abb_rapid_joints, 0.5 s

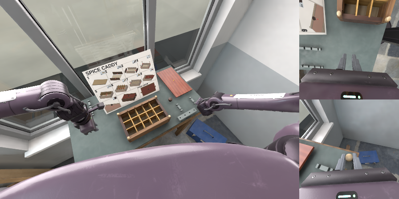R joints 74 70 -124 105 -28 -61 -21, 437 -452 50, 46 -54 -71, -76 -65 0, 22. L joints 103 61 -125 128 -68 -9 -97, 342 239 150, 0 0 -100, -94 -34 0, 17. Torso joints 836. Base. Camera 123 -11 712, 52 -8 -85, -15 -99 0
T_ROB_R: MoveAbsJ [74.2,69.5,-123.9,105.1,-28.0,-60.5,-20.7], vmax, fine, tool0;
T_ROB_R: g_MoveTo 22.3;
T_ROB_L: MoveAbsJ [103.5,61.5,-124.6,128.4,-67.7,-8.8,-96.7], vmax, fine, tool0;
T_ROB_L: g_MoveTo 17.4;
Set_torso [835.7];
Set_base [0.0,0.0,0.0];

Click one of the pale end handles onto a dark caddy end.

T_ROB_R: MoveAbsJ [77.0,69.8,-105.8,109.0,-64.2,-41.1,-0.3], vmax, fine, tool0;
T_ROB_R: g_MoveTo 0.4;
T_ROB_L: MoveAbsJ [103.4,61.2,-124.6,128.2,-67.6,-8.7,-96.7], vmax, fine, tool0;
